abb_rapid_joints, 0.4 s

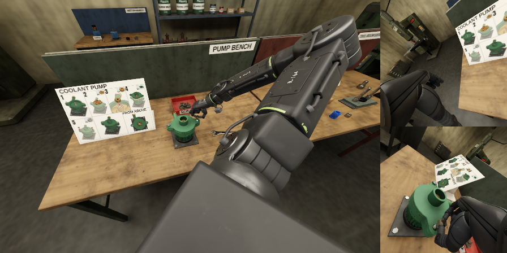R joints 26 119 -68 114 -13 16 99, 341 -488 138, 7 2 -100, 94 33 7, 6, tips 14 25 90, 15 51 92, 6 37 53, -8 35 47, -18 35 43. L joints 104 37 -91 105 68 -81 69, 559 102 305, 0 0 -100, -100 0 0, 81, tips 13 10 103, 18 -89 104, 3 -90 105, -11 -90 102, -24 -88 86. Torso joints 749. Base. Head -56 48. Camera 98 -67 598, 38 -56 -74, -83 -56 0
T_ROB_R: MoveAbsJ [25.7,118.5,-67.6,114.1,-13.1,16.1,99.5], vmax, fine, tool0;
T_ROB_R: g_MoveTo 6.1;
T_ROB_R: Set_thumb [14.2,25.4,90.2];
T_ROB_R: Set_index [14.9,50.8,91.8];
T_ROB_R: Set_middle [5.7,37.5,52.8];
T_ROB_R: Set_ring [-8.5,34.9,47.3];
T_ROB_R: Set_little [-18.2,34.9,42.6];
T_ROB_L: MoveAbsJ [104.1,37.3,-90.7,104.6,68.4,-80.7,69.2], vmax, fine, tool0;
T_ROB_L: g_MoveTo 80.6;
T_ROB_L: Set_thumb [12.6,10.3,103.3];
T_ROB_L: Set_index [17.7,-89.1,104.2];
T_ROB_L: Set_middle [3.3,-89.6,105.2];
T_ROB_L: Set_ring [-10.6,-90.1,102.1];
T_ROB_L: Set_little [-23.7,-87.9,85.7];
Set_torso [749.4];
Set_base [0.0,0.0,0.0];
Set_head [-55.6,47.6];

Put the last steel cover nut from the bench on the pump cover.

T_ROB_R: MoveAbsJ [26.0,117.5,-68.3,113.7,-13.1,15.7,98.8], vmax, fine, tool0;
T_ROB_R: g_MoveTo 0.0;
T_ROB_R: Set_thumb [14.8,32.3,87.5];
T_ROB_R: Set_index [16.1,44.2,88.8];
T_ROB_R: Set_middle [5.7,37.0,53.5];
T_ROB_R: Set_ring [-8.6,35.1,47.3];
T_ROB_R: Set_little [-17.9,34.9,42.5];
T_ROB_L: MoveAbsJ [104.0,37.3,-90.7,104.6,68.4,-80.7,69.2], vmax, fine, tool0;
Set_head [-55.5,47.5];
